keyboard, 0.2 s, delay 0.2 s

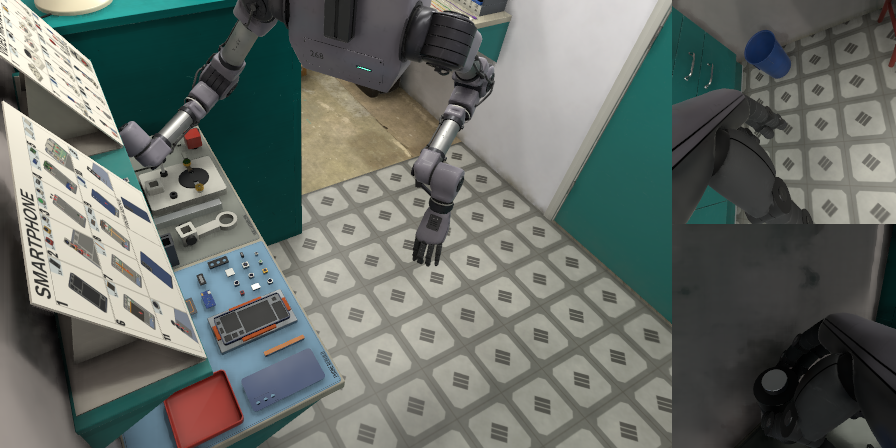R -669 920 945, -37 71 -60, -85 0 52, 37, tips 15 20 124, 23 73 125, 5 73 125, -11 40 63, -27 38 57. L 315 1032 896, 24 94 25, 48 -34 81, 96, tips 15 12 123, 26 -105 124, 5 -106 125, -16 -106 122, -40 -102 103. Base. Camera 1857, 4 73 68, 100 -5 0

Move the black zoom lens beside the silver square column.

R> d27 r22 s2 q2 j8 x15 ring 0 0 -3 little 0 0 -1
